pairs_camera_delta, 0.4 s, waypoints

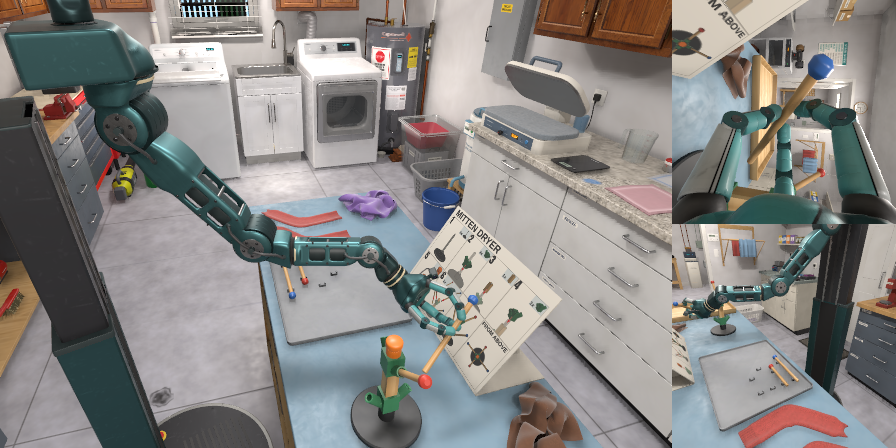R 256 215 880, 68 50 -53, -28 -48 -83, 20, tips 0 -12 153, 18 11 152, -18 11 154. Base. Camera 834, 1 -85 -52

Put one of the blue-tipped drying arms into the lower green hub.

position x=-3 y=+21 z=-42 rotation rx=+16.0 ry=+17.8 rz=+4.3 grip=-15 thumb thumb_x=+0 thumb_y=+20 thumb_z=-11 index index_x=-3 index_y=-2 index_z=-1 middle middle_x=+3 middle_y=-1 middle_z=-1 | base forward=+0 left=+0 turn_left=+0.0
